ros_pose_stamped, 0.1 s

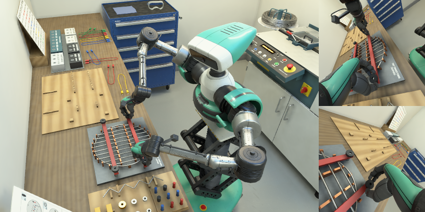R 466 -144 63, 1 0 -100, 42 -91 0, 27, tips 16 26 124, 24 68 125, 6 68 125, -10 42 56, -22 42 51. L 475 177 64, 1 1 -100, -19 98 1, 26, tips 15 -26 125, 24 -67 125, 5 -68 126, -10 -42 56, -22 -42 51. Base. Camera 689 890 965, -28 -73 -63, -94 35 1
right_pose: {position: {x: 0.4656, y: -0.1439, z: 0.0634}, orientation: {x: -0.977, y: -0.214, z: -0.003, w: 0.001}}
right_gripper: {position: 0.0274}
right_thumb: {thumb_x: 0.0157, thumb_y: 0.0258, thumb_z: 0.1242}
right_index: {index_x: 0.0240, index_y: 0.0681, index_z: 0.1250}
right_middle: {middle_x: 0.0061, middle_y: 0.0682, middle_z: 0.1251}
right_ring: {ring_x: -0.0096, ring_y: 0.0416, ring_z: 0.0561}
right_little: {little_x: -0.0221, little_y: 0.0422, little_z: 0.0507}
left_pose: {position: {x: 0.4746, y: 0.1766, z: 0.0641}, orientation: {x: -0.094, y: 0.996, z: 0.003, w: 0.003}}
left_gripper: {position: 0.0264}
left_thumb: {thumb_x: 0.0153, thumb_y: -0.0260, thumb_z: 0.1246}
left_index: {index_x: 0.0240, index_y: -0.0670, index_z: 0.1254}
left_middle: {middle_x: 0.0054, middle_y: -0.0678, middle_z: 0.1256}
left_ring: {ring_x: -0.0099, ring_y: -0.0417, ring_z: 0.0562}
left_little: {little_x: -0.0218, little_y: -0.0417, little_z: 0.0513}
base: {forward: 0.0000, left: 0.0000, turn_left: 0.000}

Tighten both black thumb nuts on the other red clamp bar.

right_pose: {position: {x: 0.4659, y: -0.1444, z: 0.0629}, orientation: {x: -0.907, y: -0.420, z: -0.003, w: 0.002}}
right_gripper: {position: 0.0394}
right_thumb: {thumb_x: 0.0151, thumb_y: 0.0187, thumb_z: 0.1243}
right_index: {index_x: 0.0240, index_y: 0.0729, index_z: 0.1250}
right_middle: {middle_x: 0.0061, middle_y: 0.0728, middle_z: 0.1250}
right_ring: {ring_x: -0.0095, ring_y: 0.0406, ring_z: 0.0601}
right_little: {little_x: -0.0216, little_y: 0.0397, little_z: 0.0542}
left_pose: {position: {x: 0.4753, y: 0.1753, z: 0.0647}, orientation: {x: -0.303, y: 0.953, z: 0.000, w: 0.001}}
left_gripper: {position: 0.0402}
left_thumb: {thumb_x: 0.0155, thumb_y: -0.0184, thumb_z: 0.1246}
left_index: {index_x: 0.0241, index_y: -0.0741, index_z: 0.1254}
left_middle: {middle_x: 0.0054, middle_y: -0.0744, middle_z: 0.1257}
left_ring: {ring_x: -0.0099, ring_y: -0.0407, ring_z: 0.0602}
left_little: {little_x: -0.0213, little_y: -0.0406, little_z: 0.0543}
base: {forward: 0.0002, left: 0.0001, turn_left: 0.000}
